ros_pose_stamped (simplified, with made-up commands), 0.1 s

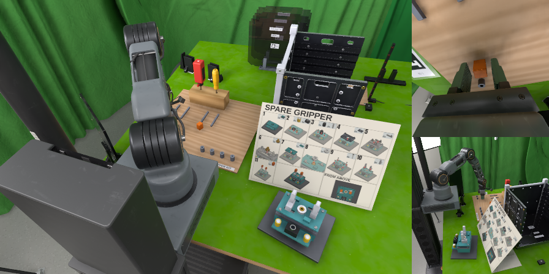R 444 239 35, 0 0 -100, -18 -98 0, 41. Base. Camera -291 -300 851, 63 31 -71, 37 -93 -7
pose: {position: {x: 0.4442, y: 0.2393, z: 0.0346}, orientation: {x: 0.996, y: -0.090, z: 0.000, w: 0.002}}
gripper: {position: 0.0414}
base: {forward: 0.0000, left: 0.0000, turn_left: 0.000}

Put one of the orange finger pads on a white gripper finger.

pose: {position: {x: 0.4441, y: 0.2394, z: 0.0275}, orientation: {x: 0.996, y: -0.090, z: 0.000, w: 0.002}}
